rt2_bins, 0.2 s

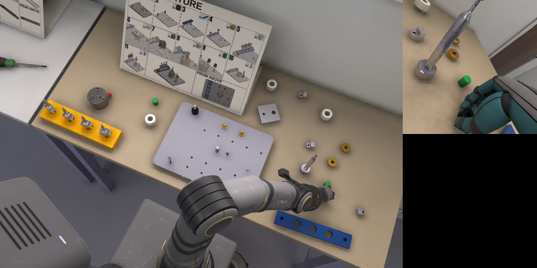R 381 -242 14, 0 -1 -100, 64 -76 0, 16, tips 13 23 104, 18 49 105, 3 54 105. Base. Camera 9 -63 1126, 34 16 -93, 44 -90 1

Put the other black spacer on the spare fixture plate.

0 128 128 128 128 128 128 160 128 124 128 128 134 128 128 131 128 128 128 128
